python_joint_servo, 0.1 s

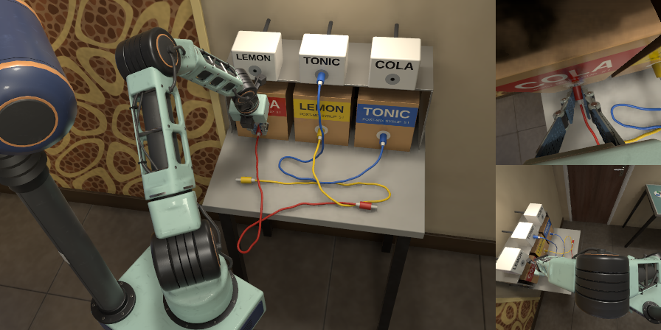R joints -49 49 -31 102 67 20 -52, 579 256 895, 37 15 -92, 39 -92 0, 19. Torso joints 418. Base. Camera -242 -425 1960, 49 44 -75, 58 -81 -10
arm.servo_j([-0.851, 0.857, -0.535, 1.788, 1.175, 0.356, -0.914])
arm.gripper.move(0.019)
torso.move(0.418)
base.move(0.000, 0.000, 0.000)

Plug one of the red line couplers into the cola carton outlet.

arm.servo_j([-0.849, 0.875, -0.540, 1.751, 1.170, 0.363, -0.898])
arm.gripper.move(0.000)
